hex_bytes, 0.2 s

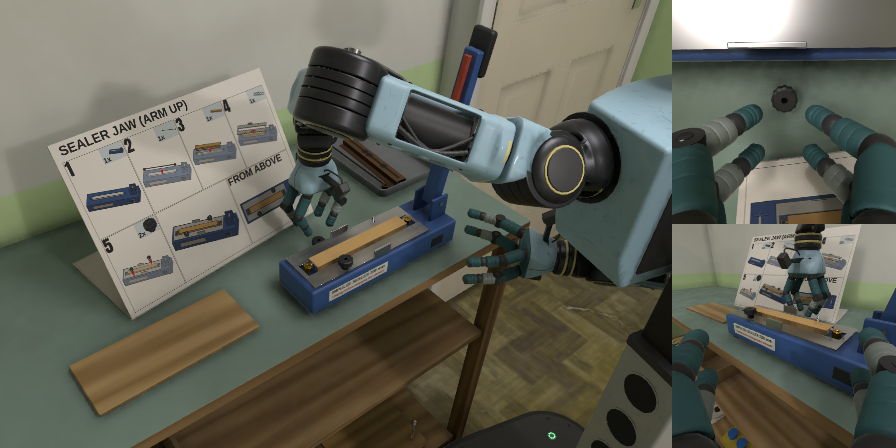R 259 665 803, -98 2 19, 18 -1 98, 112, tips 19 -66 131, 19 66 131, -19 66 131, -19 -66 131. L -15 702 908, 0 100 0, -80 0 -60, 32, tips 18 24 131, 19 -24 131, -19 -24 131, -19 24 131. Base. Camera 757, 2 62 79, 100 -4 0

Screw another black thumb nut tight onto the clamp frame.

7FF8048038008008000008008008008008008008008008008008008007FD8058137FD7FF7E3B61800800800800800800800800800800800800800800800
